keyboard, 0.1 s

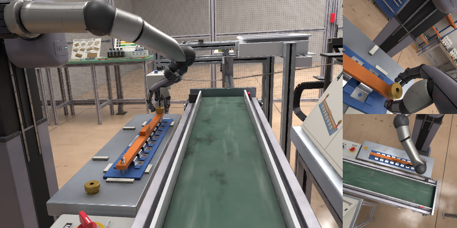R -54 249 987, 1 100 1, -92 0 40, 36, tips 12 15 104, 20 64 106, 6 63 105, -8 34 55. Base. Camera 1138, -1 26 96, 100 5 0

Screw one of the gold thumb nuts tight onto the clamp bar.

> q12
